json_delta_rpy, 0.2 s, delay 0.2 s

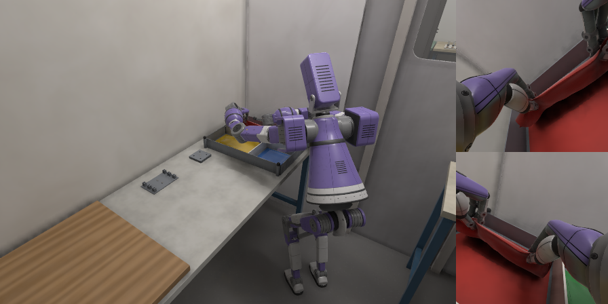R 593 135 880, 44 3 -90, 73 -60 34, 0, tips 12 38 126, 17 53 126, 4 52 126, -13 47 121. L 716 246 883, 29 -17 -94, -60 74 -32, 0, tips 16 -39 125, 24 -52 126, 3 -49 125, -13 -47 122. Base. Camera -1082 701 1760, 84 -15 -52, -19 -98 -2

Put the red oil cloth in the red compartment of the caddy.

{}
